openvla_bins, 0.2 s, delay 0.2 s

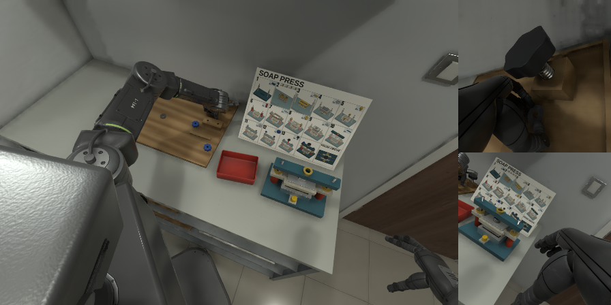R 355 241 460, -25 37 90, 32 -84 43, 81, tips 13 -10 103, 18 89 104, 3 90 105, -11 90 102, -24 88 86. L -72 -180 1010, -4 55 83, 39 78 -49, 13, tips 14 -22 90, 15 -58 91, 5 -37 55, -8 -34 50, -18 -33 45. Base. Camera 753, 4 -55 -83

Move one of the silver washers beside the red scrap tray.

128 128 128 128 128 128 255 128 128 128 128 128 128 128 128 128 128 128 128 128 128 128 129 122 119 128 128 128 0 128 128 128 128 128 128 128 128 128 128 128 128 128 128 128 128 128 128
